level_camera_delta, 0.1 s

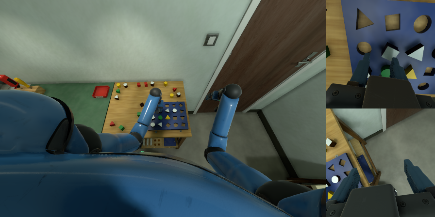R 349 607 416, 11 90 42, 97 0 -26, 94. L -46 784 435, 1 100 0, 99 -1 -10, 43. Base. Camera 1636, 0 87 50, 100 0 0

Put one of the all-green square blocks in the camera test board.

R500500500 L448500495500495501500 B500500500
